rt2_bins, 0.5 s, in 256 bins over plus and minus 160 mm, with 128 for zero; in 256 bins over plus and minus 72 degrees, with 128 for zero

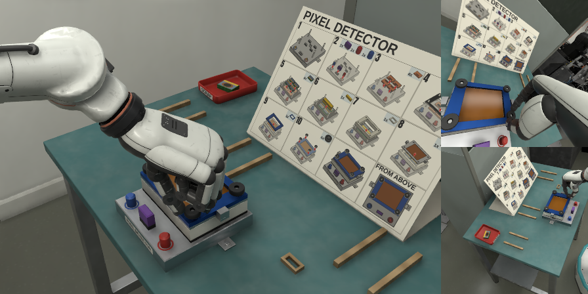R 457 -124 98, 2 0 -100, 68 -73 1, 8, tips 20 45 176, 22 86 179, 10 62 92, -14 60 83, -30 58 75. Base. Camera 68 -517 611, 61 52 -59, 64 -77 -2

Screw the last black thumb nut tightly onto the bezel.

0 129 128 129 128 128 128 234 126 122 129 128 136 130 127 128 131 128 127 131 128 127 130 128 128 128
